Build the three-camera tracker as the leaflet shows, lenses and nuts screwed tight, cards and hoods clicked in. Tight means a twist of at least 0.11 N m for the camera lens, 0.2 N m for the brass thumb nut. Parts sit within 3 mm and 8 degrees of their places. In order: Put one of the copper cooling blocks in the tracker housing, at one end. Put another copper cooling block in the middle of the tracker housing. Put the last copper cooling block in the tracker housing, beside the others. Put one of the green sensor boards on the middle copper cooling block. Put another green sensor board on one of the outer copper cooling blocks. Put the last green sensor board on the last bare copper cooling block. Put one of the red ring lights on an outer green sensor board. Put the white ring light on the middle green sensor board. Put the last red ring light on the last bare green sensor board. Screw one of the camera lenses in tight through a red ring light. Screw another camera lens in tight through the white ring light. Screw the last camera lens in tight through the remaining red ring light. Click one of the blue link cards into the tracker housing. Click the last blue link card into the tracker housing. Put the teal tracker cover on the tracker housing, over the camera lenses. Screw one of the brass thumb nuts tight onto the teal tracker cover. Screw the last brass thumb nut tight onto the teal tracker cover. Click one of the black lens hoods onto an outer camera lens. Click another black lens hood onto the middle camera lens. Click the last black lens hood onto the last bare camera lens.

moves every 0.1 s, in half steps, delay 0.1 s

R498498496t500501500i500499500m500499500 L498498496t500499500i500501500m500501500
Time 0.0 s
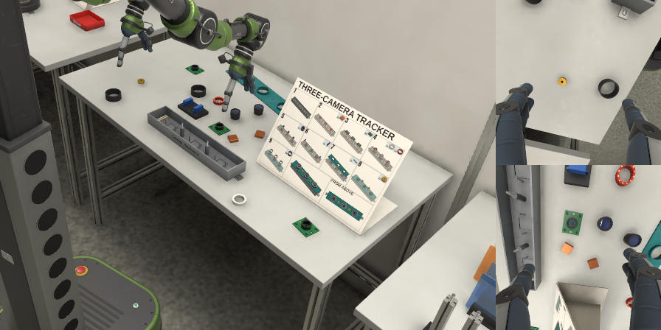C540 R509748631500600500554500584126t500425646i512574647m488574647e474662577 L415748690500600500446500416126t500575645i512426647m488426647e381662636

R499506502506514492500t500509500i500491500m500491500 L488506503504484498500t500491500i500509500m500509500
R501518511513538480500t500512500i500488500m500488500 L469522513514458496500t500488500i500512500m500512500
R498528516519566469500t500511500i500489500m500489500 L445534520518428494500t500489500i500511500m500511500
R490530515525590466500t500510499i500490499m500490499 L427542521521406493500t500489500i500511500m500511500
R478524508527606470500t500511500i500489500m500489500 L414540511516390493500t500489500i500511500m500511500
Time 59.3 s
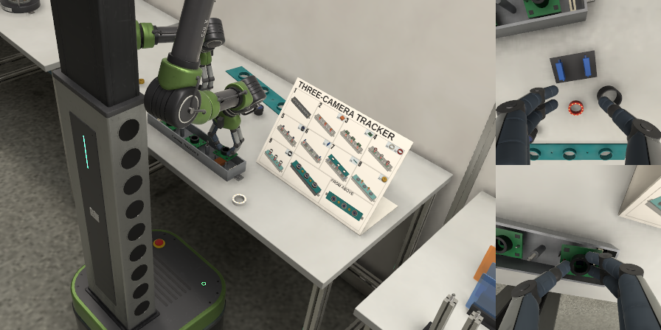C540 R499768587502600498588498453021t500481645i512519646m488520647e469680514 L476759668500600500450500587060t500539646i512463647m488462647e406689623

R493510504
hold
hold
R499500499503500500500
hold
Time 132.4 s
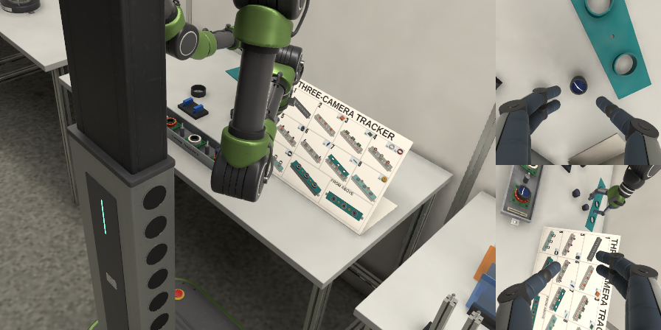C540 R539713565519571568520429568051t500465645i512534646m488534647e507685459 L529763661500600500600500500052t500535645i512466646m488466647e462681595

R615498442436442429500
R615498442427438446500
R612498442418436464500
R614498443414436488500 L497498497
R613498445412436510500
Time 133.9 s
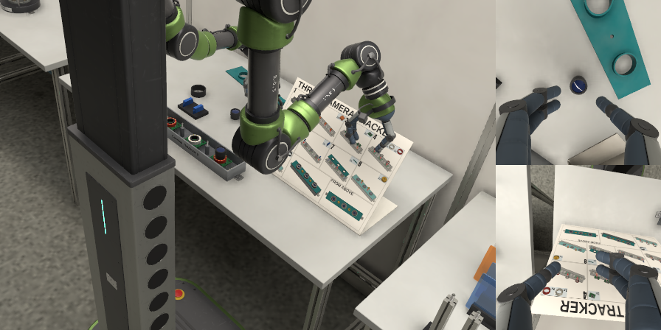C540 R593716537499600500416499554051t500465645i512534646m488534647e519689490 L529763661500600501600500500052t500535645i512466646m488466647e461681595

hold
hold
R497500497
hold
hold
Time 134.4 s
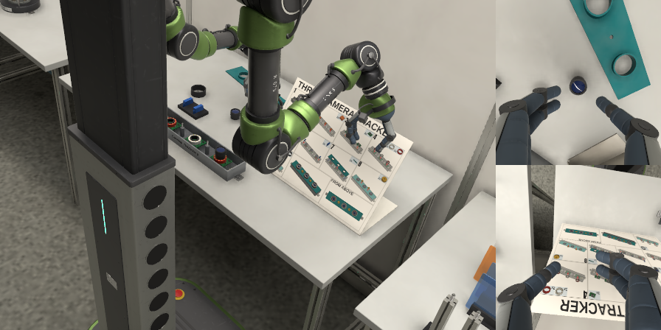C540 R593717537500600500416500554051t500465645i512534646m488534647e519689490 L529763661500600501600500500052t500535645i512466646m488466647e461681595

hold
L499522501t500495500i500505500m500505500
L500544503
L499558501t500495500i500505500m500505500
L500556503t500495500i500505500m500505500
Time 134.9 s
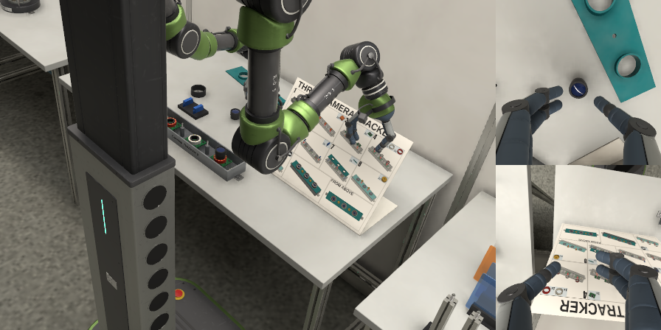C540 R593717537500600500416500554051t500465645i512534646m488534647e519689489 L529768661500600500600500500044t500531646i512470647m488470647e462680596

L497546500t500495500i500505500m500505500
L499530501t500495500i500505500m500505500
L499516499t500495500i500505500m500505500
L499506499t500495500i500505500m500505500
L497502497500500500500t500499500i500505500m500505500
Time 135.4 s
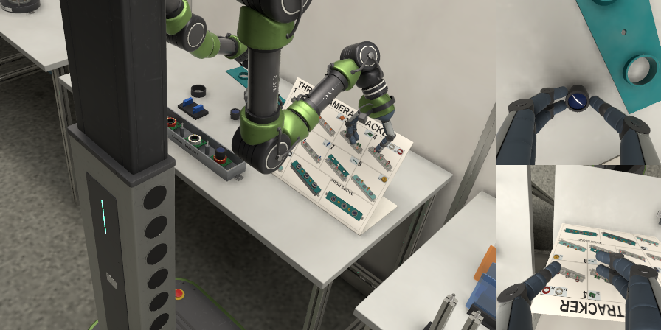C540 R593717537500600500416500554051t500465645i512534646m488534647e519689489 L529776662500600500600500500031t500525646i512477647m488476647e466677601

L497500497t500499500i500501500m500501500
Lt500494498i500503499m500503499
Lt500489497i500506498m500505498
Lt500488496i500508498m500508498
Lm500508498
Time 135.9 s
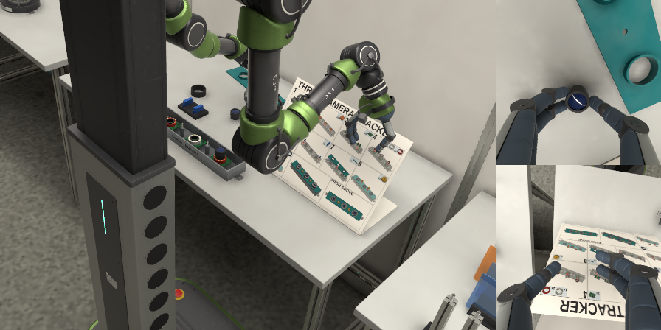C540 R593717537500600500416500554051t500465645i512534646m488534647e519689489 L529776662500600500600500500029t500523645i512478647m488478646e466677602

Li500509498
Li500509497
L499492499m500509497
L500480497
L497458494
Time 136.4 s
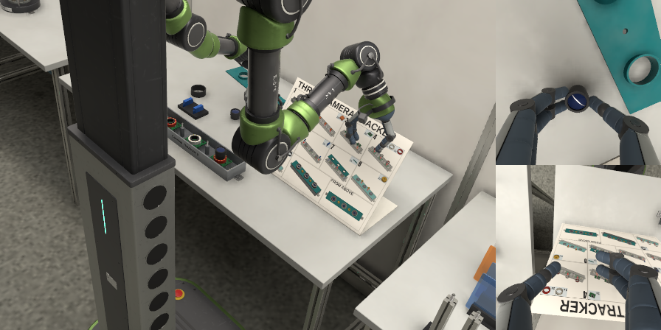C540 R593717537500600500416500554051t500465645i512534646m488534647e519689489 L529776661500600500600500500028t500522645i512478647m488478647e466677601

L494432486500502500500
L481412462500504500500
L464406428500506500500
L445418393500508500500
L433440368500510500500
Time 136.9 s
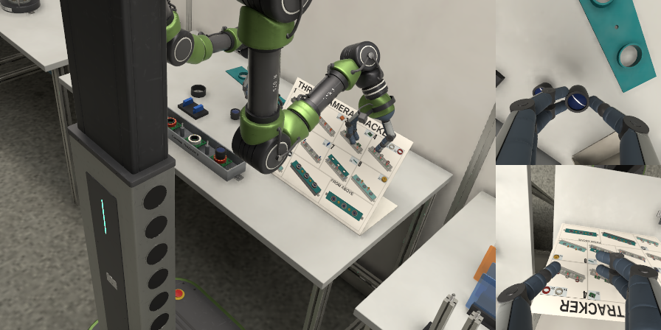C540 R593717537500600500416500554051t500465645i512534646m488534647e519689489 L527763657500600500600500498028t500523645i512478646m488478646e458683591

L430464351499512501500
L433484342499512501500
L449494338499514501500
L466498335497514500500
L490498333499514499500
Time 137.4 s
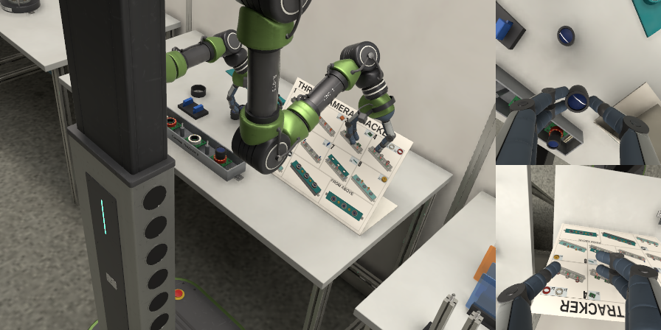C540 R593717537500600500416500554051t500465645i512534646m488534647e519689490 L514755624500600501599500489028t500523645i512478646m488478646e439689565

L514500334499512499500
L541500338499512499500
L562500345499512499500
L576502351499512499500
L586504355497512500500
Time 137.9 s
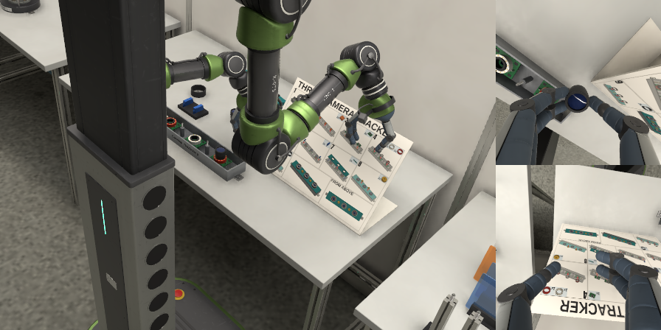C540 R593717537500600500416500554051t500465645i512534646m488534647e519689490 L518755594500600501598500481028t500523645i512478646m488478646e425688558

L583510366497510500500
L574518385499508499500
L553520415
L532514450
hold
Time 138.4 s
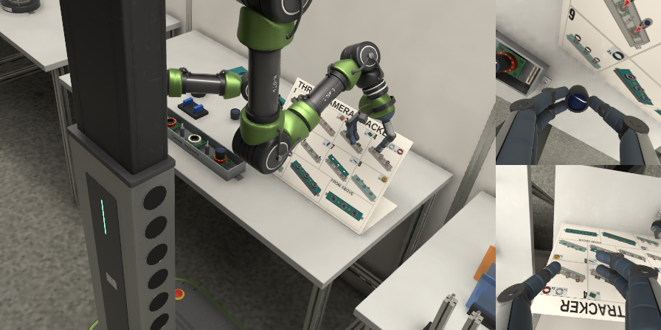C540 R593717537500600500416500554051t500465645i512534646m488534647e519689490 L534758567500600501597501474028t500523645i512478646m488478646e432689564

L503500494
hold
hold
hold
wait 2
L497500500
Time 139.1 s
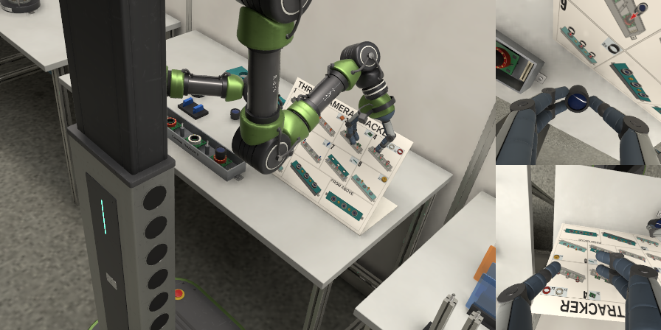C540 R593717537500600500416500554051t500465645i512534646m488534647e519689490 L535759566500600500597500474028t500523645i512478646m488478646e433689564

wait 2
B500503500
B499511500
B497522500
B494533500
B492543501
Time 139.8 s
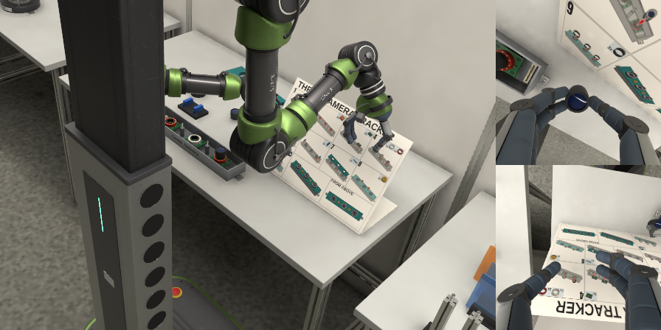C540 R590717539499600500416499554051t500465645i512534646m488534647e516689493 L533759568500600501597500474028t500523645i512478646m488478646e429689567

B491551501
B490557500
B490561500
B490562501
B490561501
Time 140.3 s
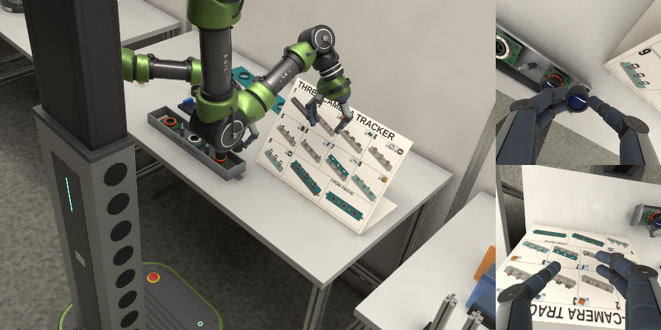C540 R568717555500600500416500554051t500465645i512534646m488534647e492689510 L510759584500600500597500474028t500523645i512478646m488478646e405689584

B490558500
B491552500
B492545501
B493537501
B495527500
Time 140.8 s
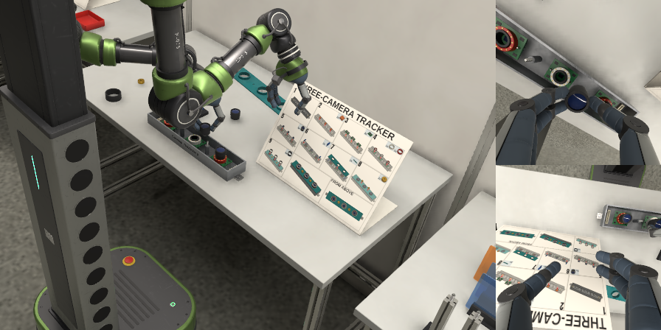C540 R540716576500600500416500554051t500465645i512534646m488534647e467689528 L482759605501600500597499475028t500523645i512478646m488478646e381689602

B497515500
hold
hold
hold
hold
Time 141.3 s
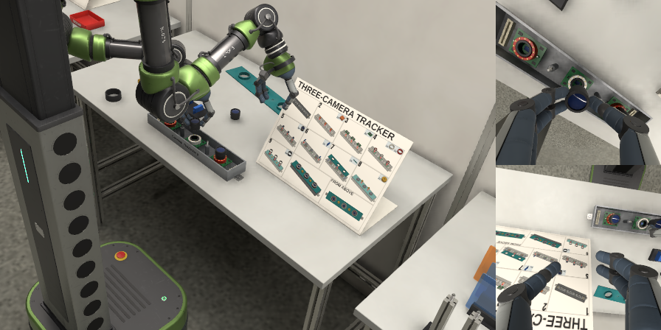C540 R534717580500600500416500554051t500465645i512534646m488534647e461689532 L476759609500600500597500475028t500523645i512478646m488478646e374689607

hold
hold
hold
hold
hold
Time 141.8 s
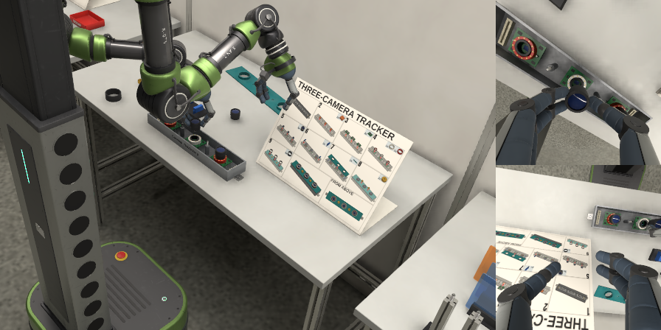C540 R534717580500600500416500554051t500465645i512534646m488534647e461689532 L476759609500600500597500475028t500523645i512478646m488478646e374689606

L500514500500498503500
L497528503499498504500
L496536504
L496534504
L497522500
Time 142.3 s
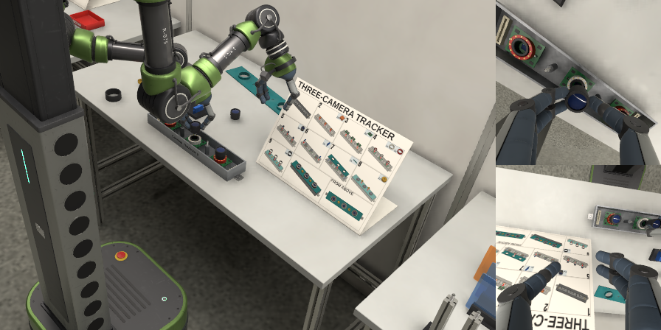C540 R534717580500600500416500554051t500465645i512534646m488534647e461689532 L476763609498600500597502475028t500523645i512478646m488478646e376689607

hold
L499502499
hold
hold
L497504500
L496510501
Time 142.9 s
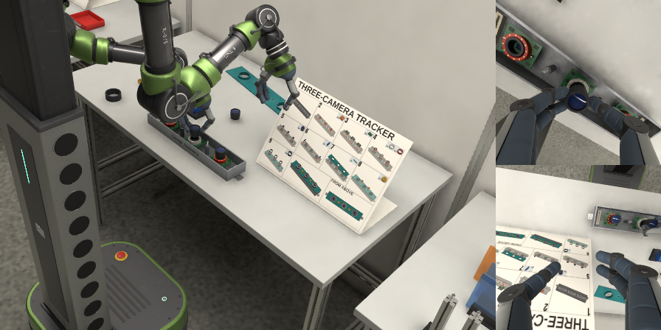C540 R534717580500600500416500554051t500465645i512534646m488534647e461689532 L476765609498600500597502475028t500523645i512478646m488478646e376689607

L496512501
L497512500
L499510499
L499508499
hold
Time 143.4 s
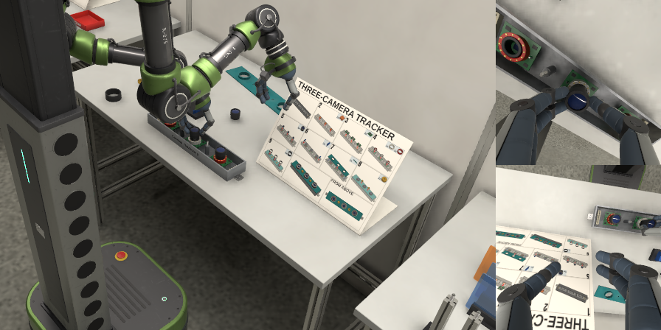C540 R534717580500600500416500554051t500465645i512534646m488534647e461689532 L476768609498600500597502475028t500523645i512478646m488478646e377689607

hold
hold
L497500500501532499500t500491498i500509497
L496500499500566497500
L496502499500602497500
